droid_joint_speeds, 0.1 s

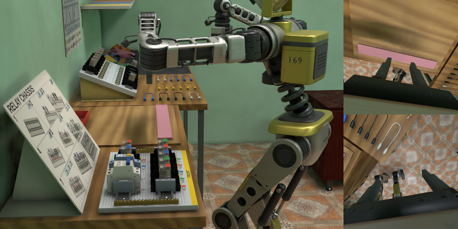R joints 82 56 -60 115 -84 113 -121, 384 -242 204, 0 0 -100, 0 -100 0, 110. L joints 85 54 -71 108 -88 106 91, 420 241 173, 0 0 -100, 61 -79 0, 50. Torso joints 361. Base. Camera -574 1546 515, 54 -79 -28, -83 -56 -1

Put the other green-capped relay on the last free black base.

[0.00, 0.00, 0.00, 0.00, 0.00, 0.00, 0.00, 0.00, 0.00, -0.06, -0.01, -0.05, -0.02, 0.00, 0.00, 0.54, 0.000, 0.000, 0.000, 0.00]
